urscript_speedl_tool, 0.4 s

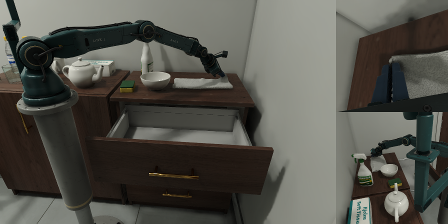R 294 345 1083, 65 63 43, 16 44 -88, 4. Camera 591, 0 47 88, 100 0 0

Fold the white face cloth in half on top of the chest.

speedl(in_tool([0.000, 0.001, -0.001, 0.01, 0.00, 0.00]), a=5)
rq_move(154)
